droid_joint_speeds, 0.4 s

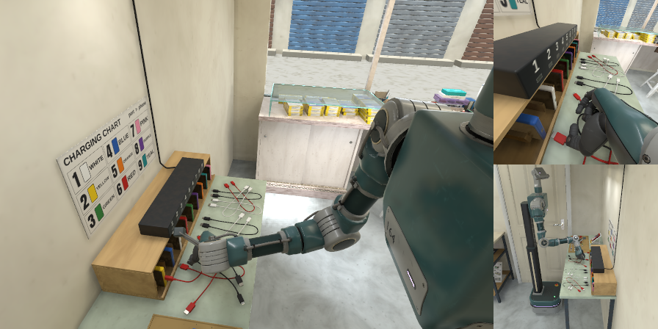R joints 4 16 -22 91 -30 -86 133, 501 -263 34, 51 -8 -85, -15 -99 0, 10, tips 17 29 106, 18 65 108, 6 43 74, -10 40 66, -21 39 59. Torso joints 903. Base. Camera 291 279 731, 9 -84 -54, -99 -12 3

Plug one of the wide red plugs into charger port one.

[0.10, -0.15, -0.06, -0.23, -0.10, 0.00, 0.12, 0.89, 0.000, 0.000, 0.000, 0.000, 0.000, 0.000, 0.000, 0.000, 0.000, 0.000, 0.000, 0.000, 0.000, 0.000, 0.000, 0.003, 0.000, 0.000, 0.000]
